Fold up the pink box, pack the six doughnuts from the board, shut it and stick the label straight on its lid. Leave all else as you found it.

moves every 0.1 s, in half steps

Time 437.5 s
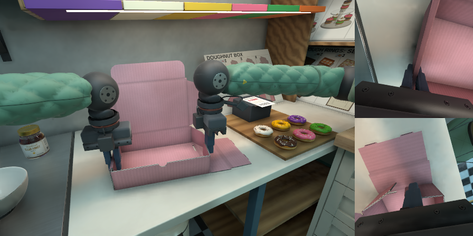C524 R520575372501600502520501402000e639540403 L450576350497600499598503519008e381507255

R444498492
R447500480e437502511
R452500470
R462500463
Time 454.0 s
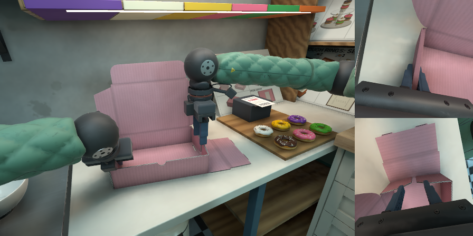C524 R514568380500600502522502402048e635536404 L448582359485577562598503520009e376519241

hold
L501516498
L501518498
L501520498
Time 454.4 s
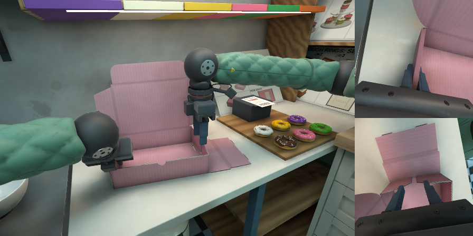C524 R514568380500600502522502402048e635536404 L448583359485577561598503520009e376519241

L500522500
L500522500
L500524500
L500524500
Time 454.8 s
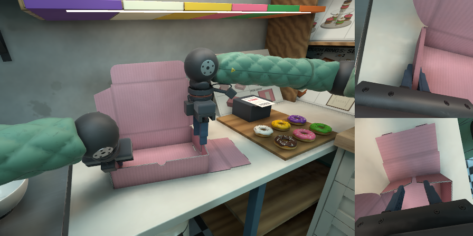C524 R514568380500600502522502402048e635536404 L448583359485578561598503520010e376520241

L500524500
L500524500
L500526500
hold
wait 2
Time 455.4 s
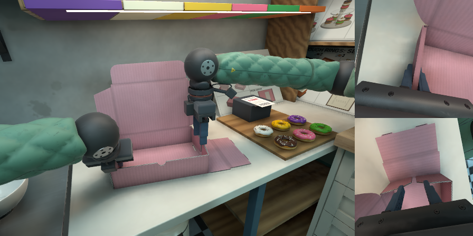C524 R514568380500600502522502402048e635536404 L448583359485579560598503520009e376520241

Re500512500 L500512500506500501507e499510502
L500500500506500501515
R502514496 L500490500
R502508496 L499482497506500501504
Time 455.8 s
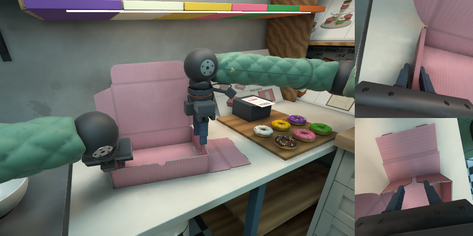C524 R514568380501600502522502402048e635536404 L448583359485578561598503520029e376519241

R501498494 L502472496
R501490494 L503466495500500500500
R503490495 L504476497
L504488497
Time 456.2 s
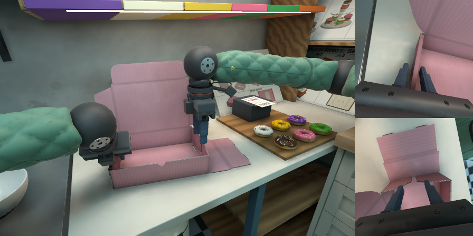C524 R514567380501600502522502403051e635536404 L448578359485578561598503520029e376516240

hold
hold
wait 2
R501498498 L500500500
hold
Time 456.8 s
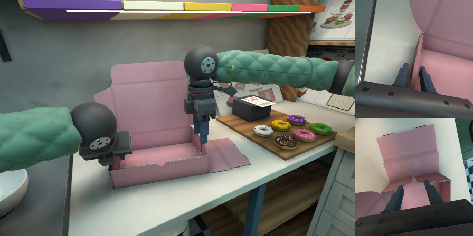C524 R514567380501600502522502402051e635535404 L448578359485578561598503520029e376516240

hold
hold
R503488499500494500505 L504492497496500498500
R504480500500486500500 L504486496492500498505
R512474499500476500500 L503476495487500498500e507474517
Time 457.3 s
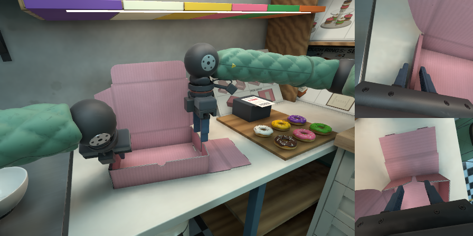C524 R514565380501600502525502403051e635534404 L448577359486579559598503520029e376515240

R519476498500470500503 L504470493486500497504
R523482498500466500500 L504464496484500496500
R524490501500466500500 L504466496481500497500
R524496501500466500500 L506468496481500497500
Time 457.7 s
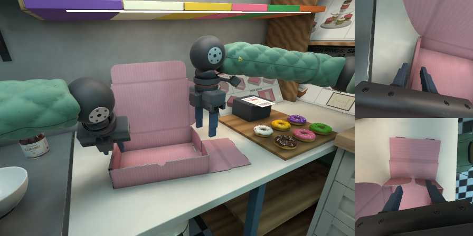C524 R517562380500600502546502411057e639533404 L448570358487585551598503520033e377508242

R524498501500468500504 L509472495482500496505
R525498499502468501500 L513480497482500496500
R525498499502466501500 L517488497482500496509e514482536
R524498501500466500500 L521492499484500496500
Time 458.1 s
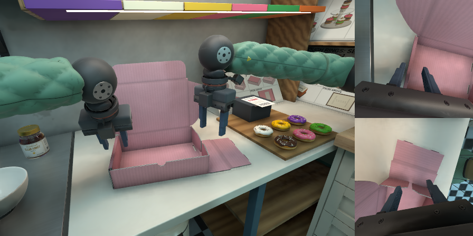C524 R523561380499600503569503427061e645533402 L451564358490592537598502520042e379503247

R524498501500468500504 L519494498483500498503
R524498501500468500500 L521498499481500497500
R522496500502466501500 L522496500482500496503
R521498499502466501500 L522496500482500496500
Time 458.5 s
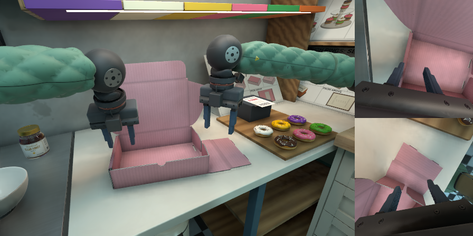C524 R527561381498600503584503446065e650534401 L455563359492597525598503519048e382501254

R521502499500468500500e523500494 L521494499484500496504
R521508499500468500500 L521496497484500496500
R521512499501466503500 L521498497482500496504
R519518498501466503500 L521508497481500497500
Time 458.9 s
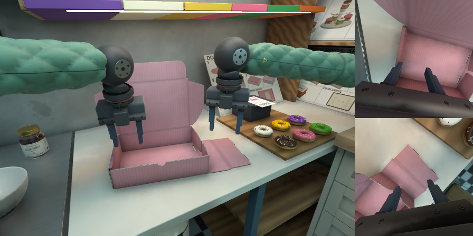C524 R532563381496600502595504469065e656534399 L460562360495599512598502519056e385499261

R517518497500468500500 L523518498483500498504
R517518497500468500500 L521532499484500496500
R518516500499466502500 L516540499487500496500
R519516498501466503500 L508544497492500498500
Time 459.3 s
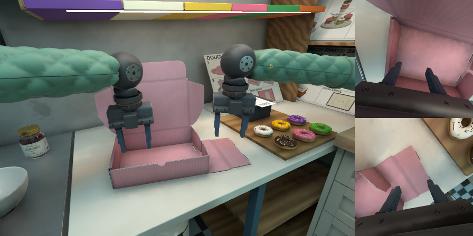C524 R535568381495600501600505492065e662536396 L464567361497600500598502519060e388502268

R519518498502468501500 L503548495e506526519
R516530499502474501500 L500546496
R510544498500482500500 L500538496
R505548498500490500500 L499530497
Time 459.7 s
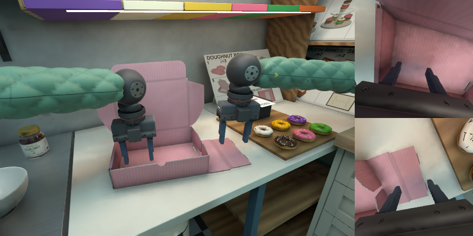C524 R538573381494600501599506511065e666538394 L464576360497600499598503518060e388507270

R500538500500496500500 L499522497
R499522497 L499512497
Re496500503
hold
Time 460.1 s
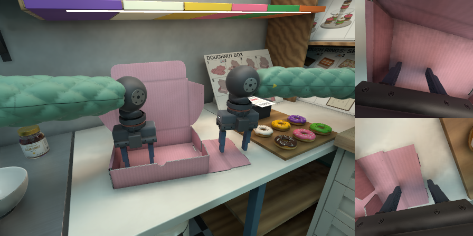C524 R538581381494600500599506514065e667540394 L464581361497600499598503518060e388509271

hold
hold
hold
R498496499 L499498497
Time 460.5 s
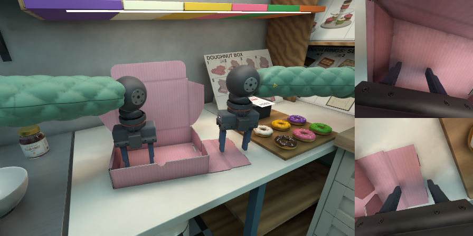C524 R539580381494600500599506514065e667540394 L464580360497600499598503518060e388509270

L497496496
hold
hold
hold
L501502498
